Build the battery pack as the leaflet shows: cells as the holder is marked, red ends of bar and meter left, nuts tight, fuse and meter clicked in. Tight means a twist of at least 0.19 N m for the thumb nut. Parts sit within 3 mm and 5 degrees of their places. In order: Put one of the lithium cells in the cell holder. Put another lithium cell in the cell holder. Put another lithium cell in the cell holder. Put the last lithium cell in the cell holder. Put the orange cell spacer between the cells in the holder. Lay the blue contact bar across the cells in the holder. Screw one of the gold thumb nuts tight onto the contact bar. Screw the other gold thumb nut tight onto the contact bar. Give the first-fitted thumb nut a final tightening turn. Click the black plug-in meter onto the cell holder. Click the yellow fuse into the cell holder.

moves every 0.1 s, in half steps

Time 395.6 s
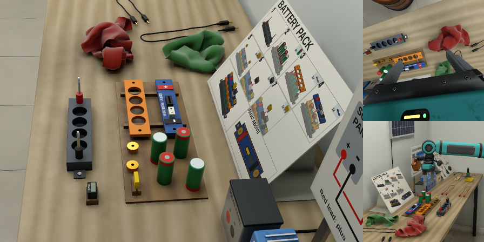C541 R461610494500600500487500599110

R498498498
R507500489
R519504473500498500495
R540512451500492500500
R560524428500486500494
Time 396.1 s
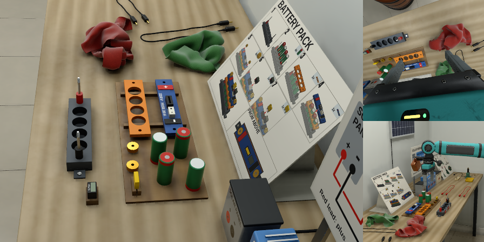C541 R463611492500600500486500599105

R575532410500476500500
R584540399500470500493
R587542390500462500500
R591546386500456498491
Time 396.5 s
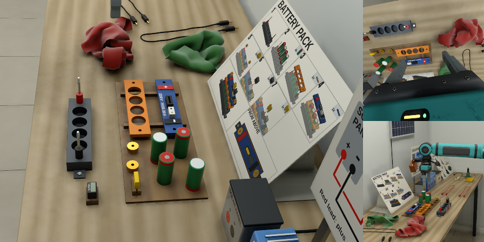C541 R474616480499600500475500597092

R592548384500452498500
R594552383500450498492
R594556383500446500500
R593558386500444498491
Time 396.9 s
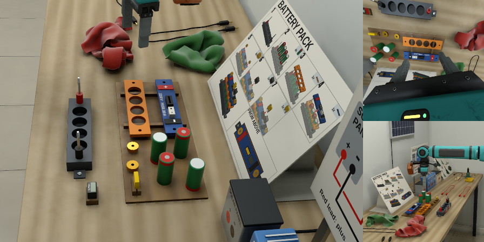C541 R490625461500600500449499586075

R591562388500442498500
R587566392500442498491
R586572397500442500500
R582578399498442500493
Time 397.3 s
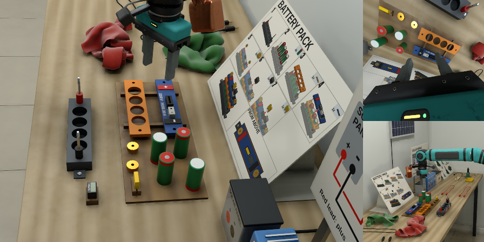C541 R504634445500600501425499567057

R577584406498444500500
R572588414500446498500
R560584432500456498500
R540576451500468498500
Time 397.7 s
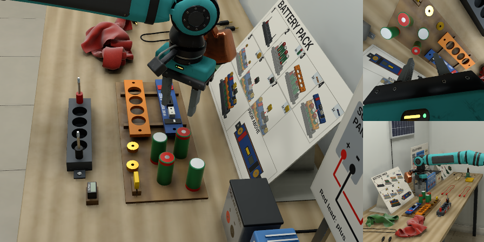C541 R516648431499600501410499543050

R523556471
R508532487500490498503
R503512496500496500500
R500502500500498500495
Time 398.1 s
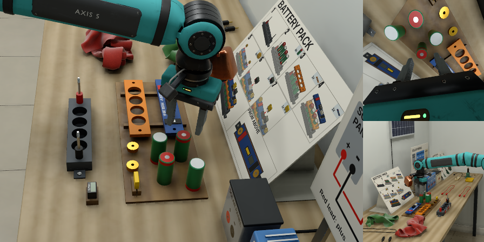C541 R519655428500600501406500535053

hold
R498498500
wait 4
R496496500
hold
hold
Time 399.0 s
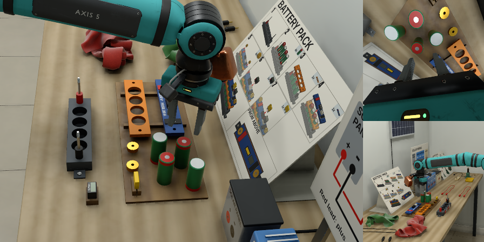C541 R519655428500600500406500535048

R498496500
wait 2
R499492490500516500500
R502486480500534500500
R502484469500560498500
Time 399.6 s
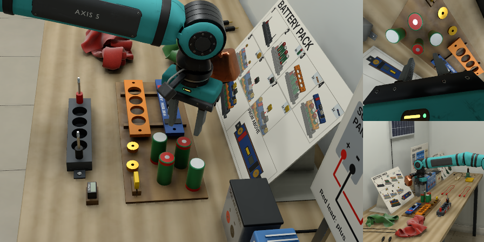C541 R519654427500600500409499540048

R502486466498578498500
R500498468498576498500
R499508474498564500500
R498512484500540500500
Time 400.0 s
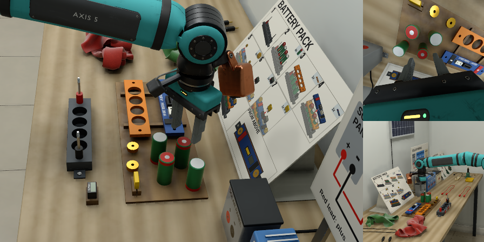C541 R519654422500600500432500574048

R497508492500522500500
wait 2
R498498500
hold
R500500500
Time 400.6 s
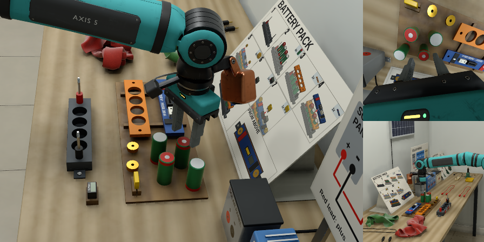C541 R519655421500600500437500578048

R500512502
R500526502500498500500
R498542502
R498552502
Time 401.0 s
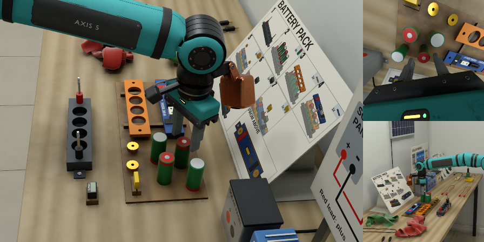C541 R519658421500600500437500577048

R496552502
R498546502
R496532502
hold
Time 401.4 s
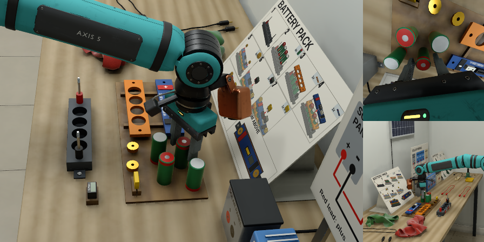C541 R519666421500600500436500577048

hold
R498500500
hold
R498498500500500500460
R498498500500500500460
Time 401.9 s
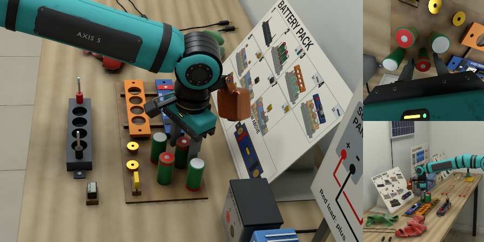C541 R519667421500600500436500577044

R498498500500500500460
R498498500500500500490
R498498500500500500490
R498498500500500500490
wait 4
R500476500
R500452500
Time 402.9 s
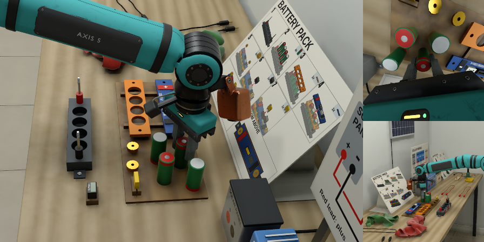C541 R519667421500600500436500577031

R494414503500498500500
R483384508500492498500
R466366518500484500500
R447360531500476500500
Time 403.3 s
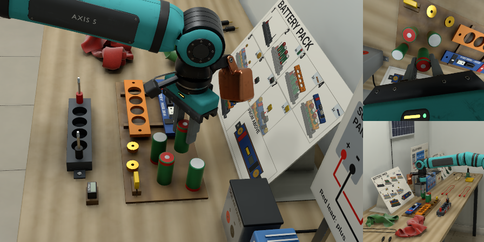C541 R518652422500600500434500575031

R425374542500464500500
R401394549500454500500
R384424557500444500500
R373452564500438500500
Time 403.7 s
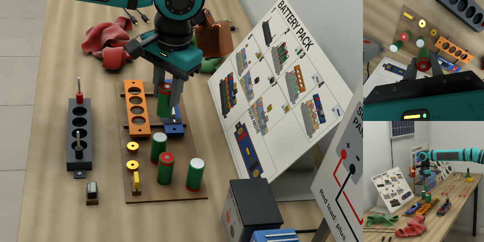C541 R505636429500600500420500560031

R367480569500434500500
R365504569500432502500
R364524569500434502500
R366542571500436502500
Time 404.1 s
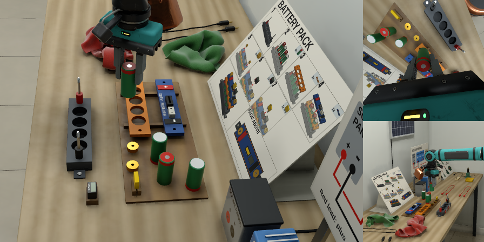C541 R488634438501600499405501533031

R371562566502438502500
R379578561502442502500
R395594549502448500500
R412604539500458500500
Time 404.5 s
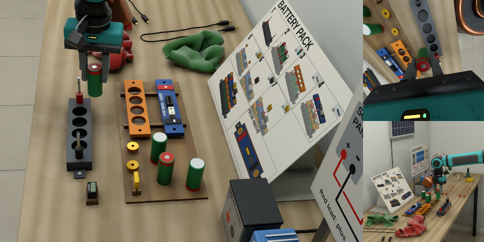C541 R467645449500600500400500498031

R436596524500470500500
R460580515
R478552505
R490526501502496500500
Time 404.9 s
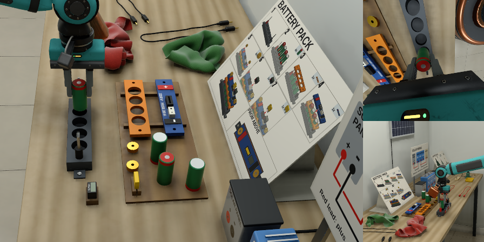C541 R459659452500600499401500485031

hold
hold
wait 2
R498500500
R499504504498500502500
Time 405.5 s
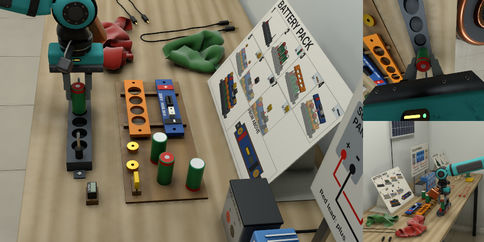C541 R459660452500600500401500484031

R499508506
R501510506
R500510504
R500510502
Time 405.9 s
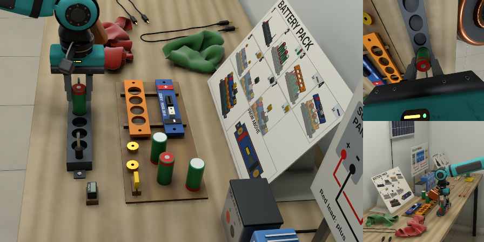C541 R459662453499600499401499484031

R500512502
R498514502
R498514502
R498514502
